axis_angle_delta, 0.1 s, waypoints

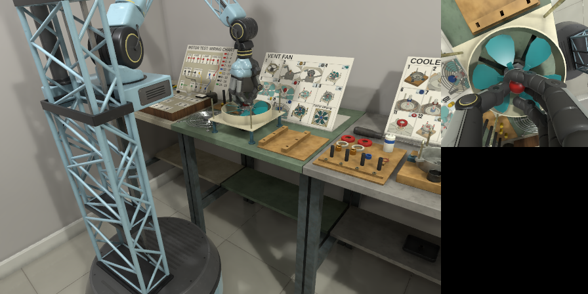R 459 -242 928, 0 1 -100, -88 48 0, 23, tips 0 -19 174, 30 -2 169, 0 27 180, -30 8 174. Camera -541 -924 1322, 68 58 -45, 61 -79 -8

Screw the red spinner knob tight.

position: -0.7 -0.1 0.0; rotation: 0.04 0.12 -0.99 1.0; gripper: 0.9; thumb: 0.0 0.3 -0.1; index: 0.0 0.2 0.1; middle: 0.0 -0.4 -0.1; ring: 0.0 0.0 -0.1
